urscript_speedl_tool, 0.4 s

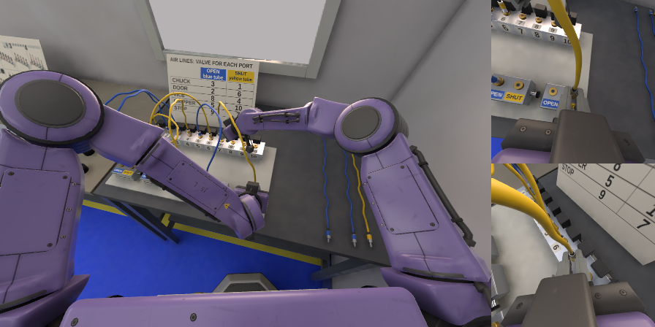R -93 532 546, -55 71 45, 63 0 78, 11. L 28 530 289, 15 70 69, 98 0 -21, 11. Base. Camera 1485, 0 80 60, 100 0 0

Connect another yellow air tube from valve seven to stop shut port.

speedl(in_tool([-0.012, -0.001, 0.022, 0.00, 0.00, 0.00]), a=5) # right
rq_move(254) # right
speedl(in_tool([-0.020, 0.005, 0.022, 0.00, 0.00, 0.00]), a=5) # left
rq_move(254) # left
set_base([0.000, 0.000, 0.000])
